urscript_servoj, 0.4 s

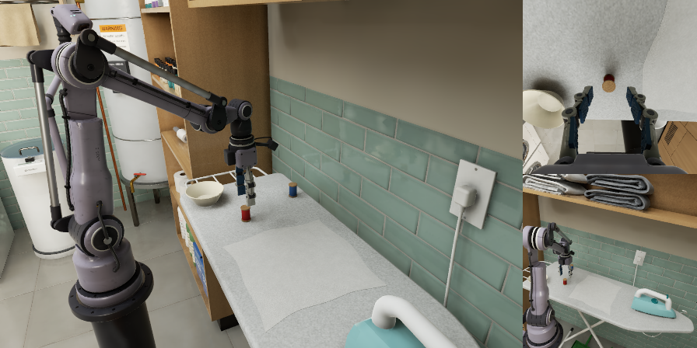R joints -21 8 122 0 90 20, 365 139 961, 0 0 -100, 1 -100 0, 58. Camera 72 -685 1426, 35 84 -42, 92 -40 -4
servoj([-0.3624, 0.1436, 2.1206, 0.0020, 1.5686, 0.3555])
rq_move(115)

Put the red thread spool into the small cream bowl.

servoj([-0.3672, 0.2352, 2.2845, 0.0022, 1.5685, 0.3598])
